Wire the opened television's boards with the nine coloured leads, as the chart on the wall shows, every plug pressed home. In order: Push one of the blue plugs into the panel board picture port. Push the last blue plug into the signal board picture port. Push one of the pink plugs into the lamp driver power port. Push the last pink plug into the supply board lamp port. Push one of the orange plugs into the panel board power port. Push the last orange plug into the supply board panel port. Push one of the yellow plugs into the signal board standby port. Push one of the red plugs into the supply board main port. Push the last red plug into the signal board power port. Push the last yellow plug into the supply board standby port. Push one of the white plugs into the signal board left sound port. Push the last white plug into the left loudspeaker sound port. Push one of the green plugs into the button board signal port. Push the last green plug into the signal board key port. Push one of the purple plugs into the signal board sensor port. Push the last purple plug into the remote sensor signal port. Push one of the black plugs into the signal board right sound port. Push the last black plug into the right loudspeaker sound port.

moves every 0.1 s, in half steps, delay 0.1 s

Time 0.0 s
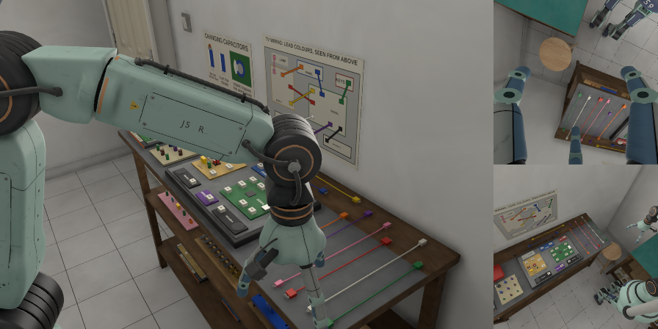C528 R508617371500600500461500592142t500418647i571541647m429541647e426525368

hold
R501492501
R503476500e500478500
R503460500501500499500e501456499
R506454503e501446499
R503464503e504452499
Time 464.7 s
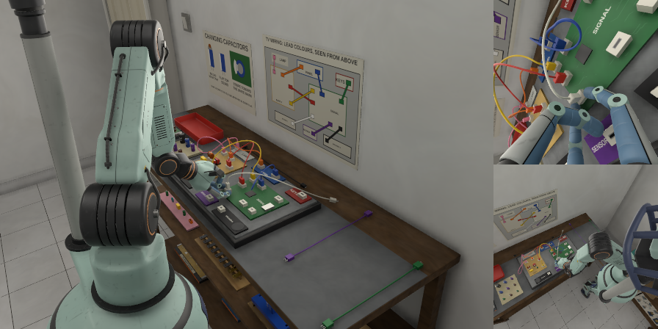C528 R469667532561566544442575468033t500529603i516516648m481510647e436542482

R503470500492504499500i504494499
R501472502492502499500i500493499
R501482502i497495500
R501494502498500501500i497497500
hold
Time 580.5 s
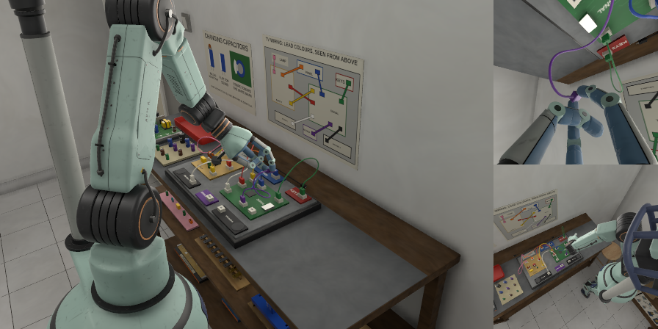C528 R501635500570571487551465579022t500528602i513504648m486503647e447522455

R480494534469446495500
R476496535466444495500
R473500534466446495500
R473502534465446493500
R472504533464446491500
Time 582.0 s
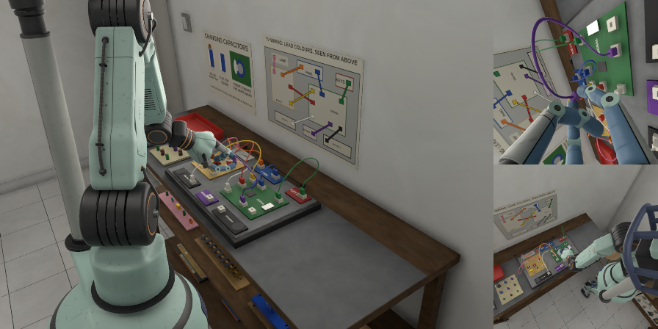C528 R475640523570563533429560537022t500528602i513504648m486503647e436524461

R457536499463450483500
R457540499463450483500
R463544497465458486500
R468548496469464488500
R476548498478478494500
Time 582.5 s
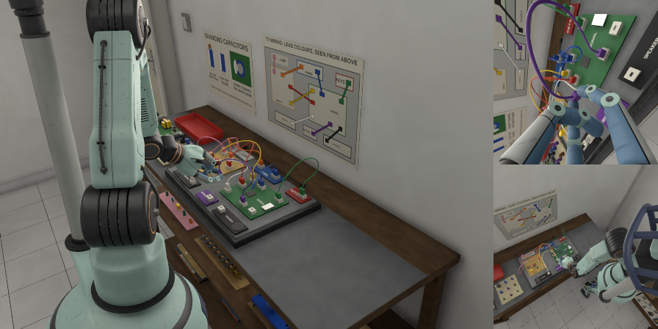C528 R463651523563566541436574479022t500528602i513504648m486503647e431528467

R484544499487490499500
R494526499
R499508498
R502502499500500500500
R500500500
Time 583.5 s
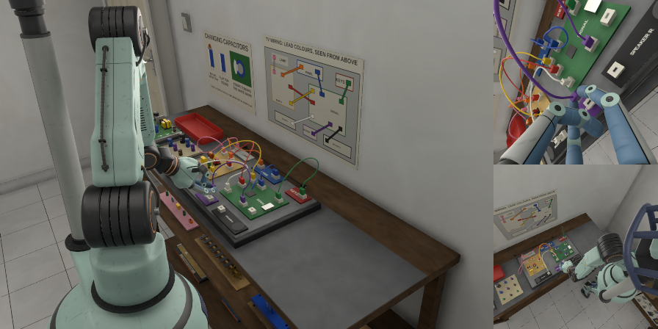C528 R458661522560571538440571463022t500528602i513504648m486503647e429533473

R488506497495500504500
hold
R500500500
hold
hold
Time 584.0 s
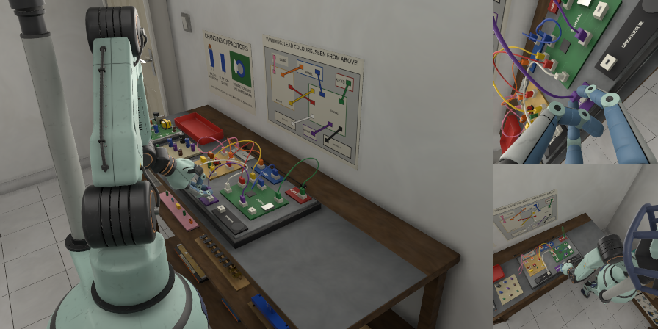C528 R455662521558573535438568461022t500528602i513504648m486503647e427533473

R498502501
R497504500
R498508501
R499510506
R502510506
R502508503
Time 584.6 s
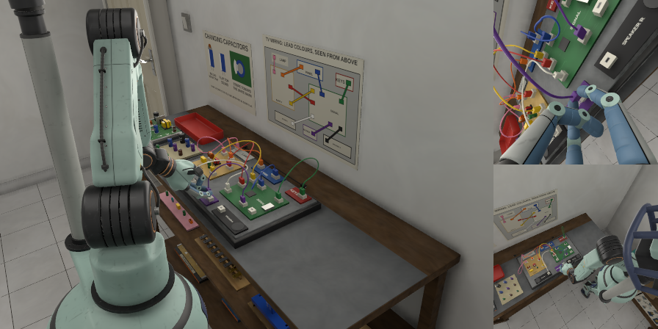C528 R454663522558573535438568461022t500528602i513504648m486503647e427535475

R500506503
R500506503
R501508502
R500510500
hold
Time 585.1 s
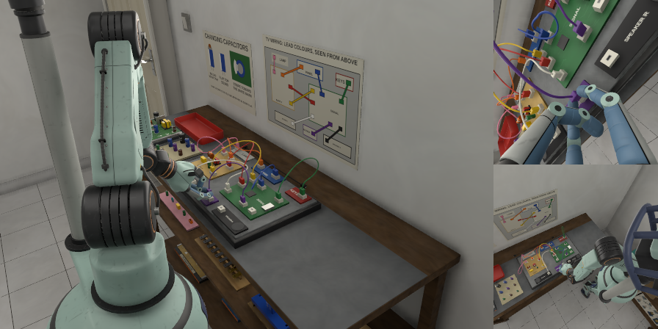C528 R454665523558573535438568461021t500528602i513502648m486503647e427536476

R500508500
hold
hold
hold
R503508500
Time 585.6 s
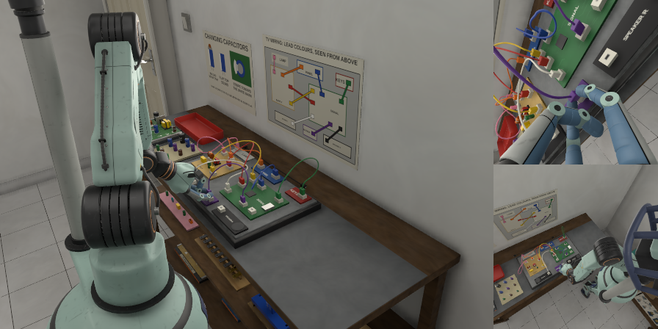C528 R454666522558573535438568461021t500528602i513501647m486501647e426537477

R504514502
R504516502
R504512502
hold
Rt500500497
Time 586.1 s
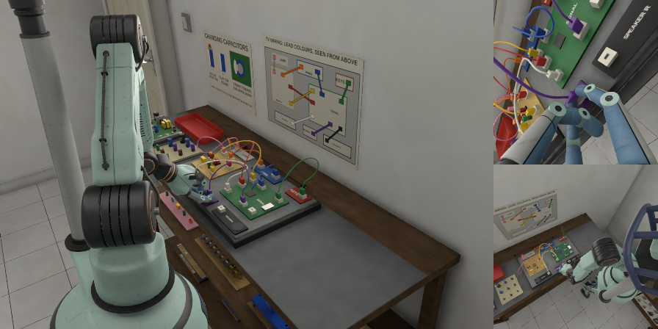C528 R455668523559573535438568461021t500528602i513500647m486501646e427538479

hold
Rt500500499
hold
R500508500
Rt500500501
R500508500
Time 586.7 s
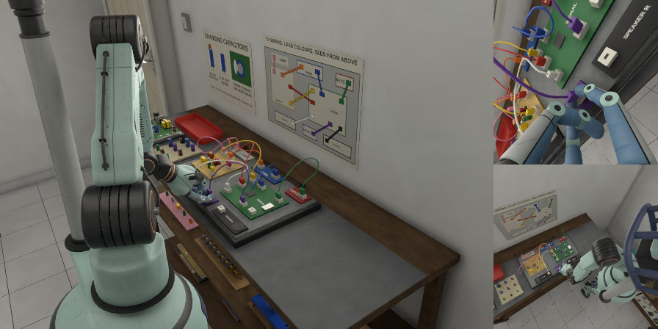C528 R455668522559573535438568461021t500528600i513500647m486500646e426538479

hold
hold
hold
Rt500499498i506504499m494504499
hold
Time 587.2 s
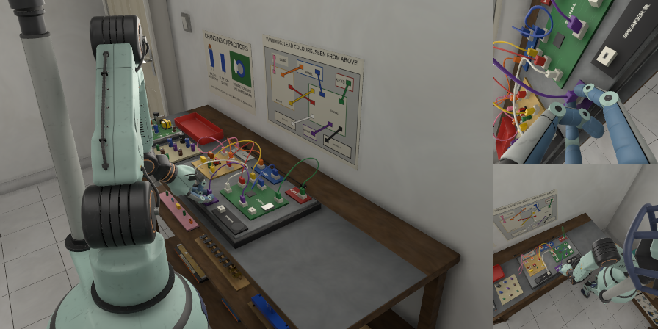C528 R454668522559573535438568461021t500528601i513499646m486499646e426539479

Rt500500499i506504499m494504499
Ri507505500m494505500
Rt500500501i509508502m492508501
Rt500500502i504505502m494508503
Ri500504502m500505502
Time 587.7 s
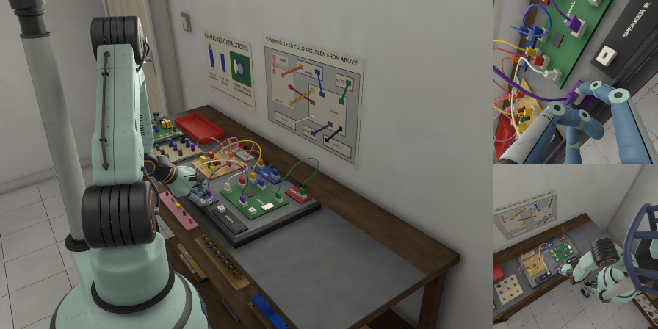C528 R455669522558573535438568461033t500528600i522505645m478505644e426539479

Rt500501502i497503501m503503502
Ri496503500m505501501
hold
Rm503501500
Rm505502500
R500498500i498501500m506503499
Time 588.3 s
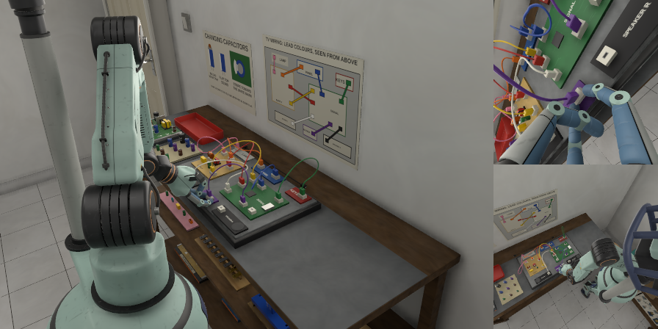C528 R455669522558573535438568461032t500529602i519510646m480509647e426539479

R500488500i497501500m507503499
R500476497i496501500m507503498
R503462500504500495500i495500500m507500498
R508454504507500493500i498499500m504497498
R505470504i501499500m498496499
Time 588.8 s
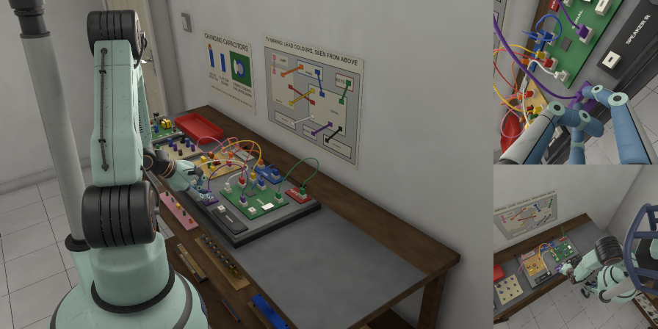C528 R455662523560571536439570462029t500529602i516511647m487513646e427536476

R501490502502500496500i502499500m494495500
Ri502500500m495499501
R500502500500500500500
R500500500m499502501
hold
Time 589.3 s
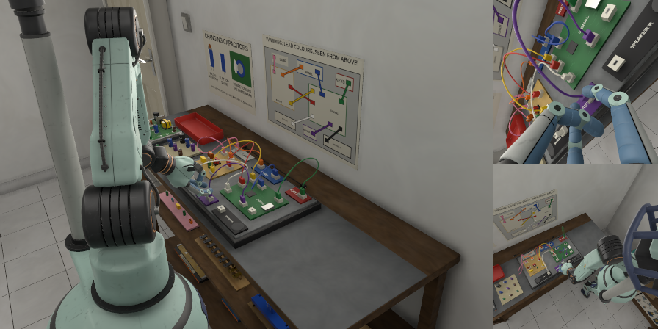C528 R456660523561570538441572463030t500529602i518510647m482509646e427534474

Ri493496501m507497501
R500500500i493496500
Ri493495500
Ri491495497m509495498
hold
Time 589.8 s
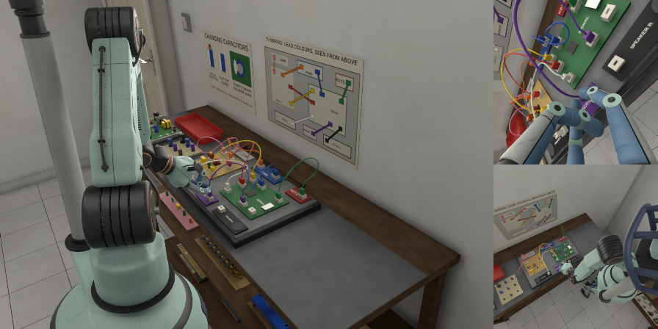C528 R456660523561570538441572463021t500529602i511506647m488507647e427534474

hold
Ri498499499
hold
Rt500499498
Rt500499497
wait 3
R501506502t500500501
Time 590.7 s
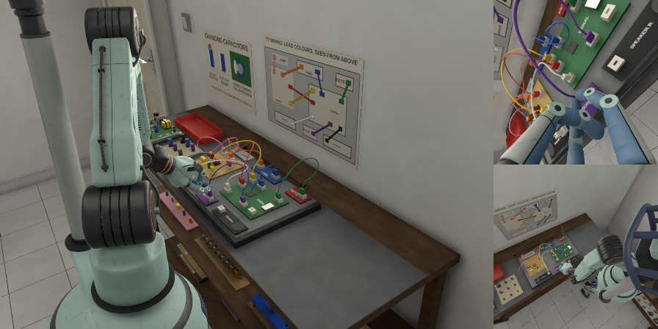C528 R456660523561570538441572463014t500528599i507504646m493504646e427534474

R501512502
R500514500t500500502
R499512498t500500502
R497512500
R497512500t500500498
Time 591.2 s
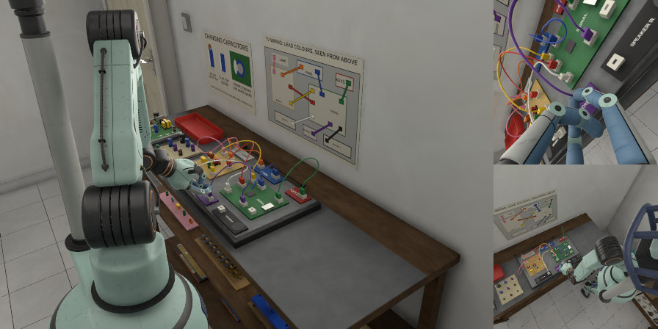C528 R456662523561570538441572464012t500528602i507500645m493500645e426535475

R498514497i498504501m503506501
R498516497i497509502m505511501
R498520497i497512503m503512502
R499520498i498513504m502513503
Rt500500501i499513504m500514504
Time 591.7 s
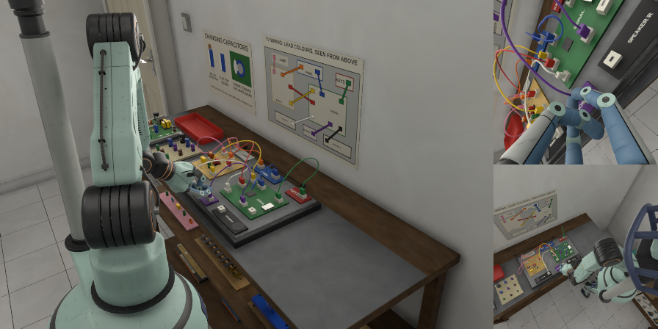C528 R455664523562569538441572464012t500528599i506497644m494497644e425537477

R503514500i501515505m498515505
R504500502t500500502i504516505m496517505
R505486504
R504488502i499506500m502505500
Rt500500498i496502497m504501498
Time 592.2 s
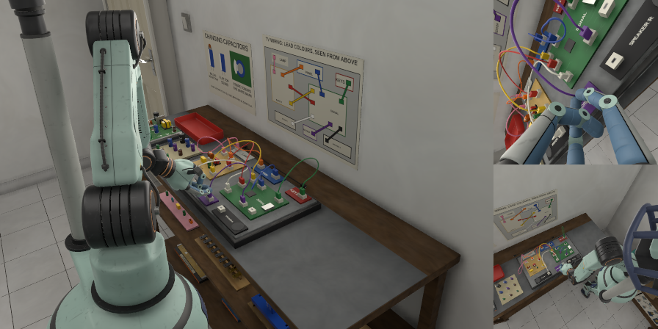C528 R455662523561569538441572464016t500528602i508506647m493506647e426536476

Ri494497496m506496496
Ri497497498m503497498
Ri503501500m496501500
Ri508503500m493503500
Rt500500501m493503500
Ri507504501m492504501
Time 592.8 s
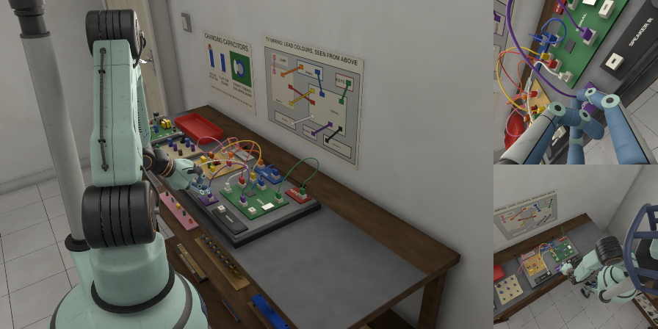C528 R455662523561570538441572463017t500528599i509506646m491506646e426535475

Rt500500502
Rt500500502
hold
Rt500500498i501500500
hold
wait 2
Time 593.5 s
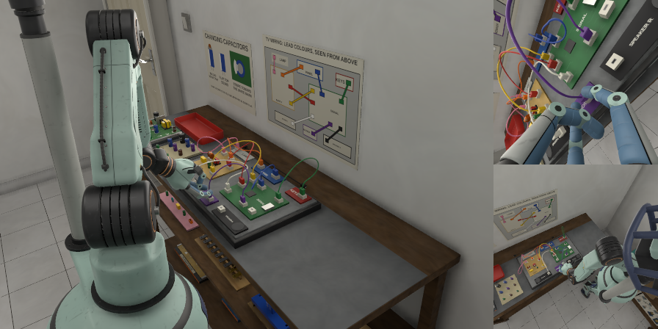C528 R455662523561570538441572463028t500528600i516509647m483510647e426535475

R490488493
R479472485t500500501
R472460481
R468452479t500500502
R470452482t500500502
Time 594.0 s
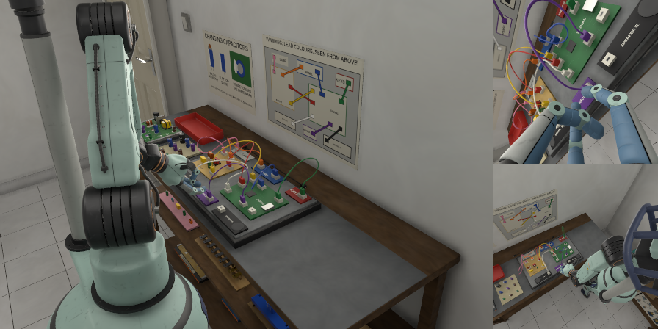C528 R451656520561570538441572463028t500528600i516509647m483510647e424531470

R475460486
R487480492
hold
hold
R500500500
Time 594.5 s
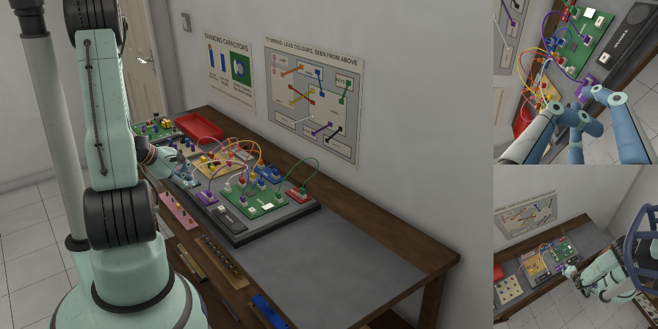C528 R446648517561570538441572463029t500528602i516509647m483510647e422525462

hold
B500501500
B501505500
B503511500
B505518500
B506523500
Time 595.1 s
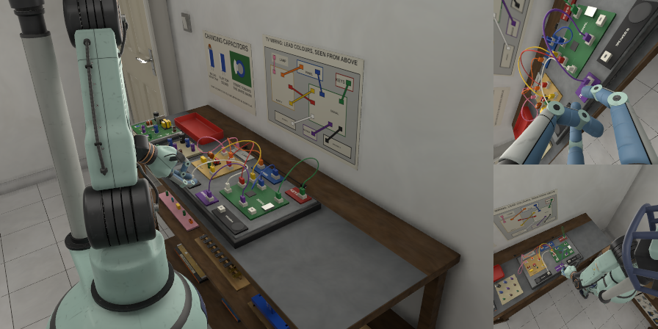C528 R445648519561570538441572464029t500528602i516509647m483510647e422525464

B507527499
B508530499
B509533500
B510534500
B510535500
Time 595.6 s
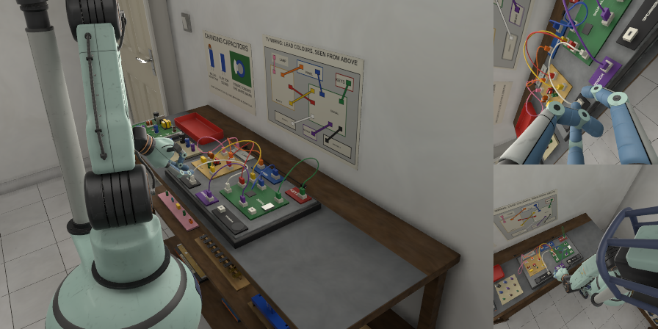C528 R441648534561570538441572464028t500528602i516509647m483510647e417525479

B509535500
B509533499
B508531499
B507527500
B506523500
